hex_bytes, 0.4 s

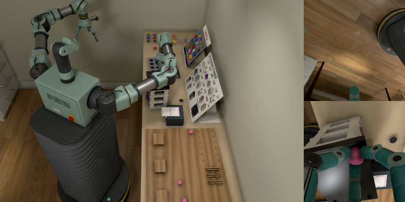R 96 1167 1355, 0 100 -1, 80 0 -60, 16, tips 0 -14 146, 15 9 146, -14 9 146. L -430 1083 1593, 0 100 0, 88 0 -48, 142, tips 0 82 147, 71 -41 147, -71 -41 147. Base. Camera 1391, 2 74 67, 100 -2 0

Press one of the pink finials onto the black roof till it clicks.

7FE7FD7F4800800800E318006ED88D9708BD8E86928B98F4800800800800800800000800800800800800800800800800800800800
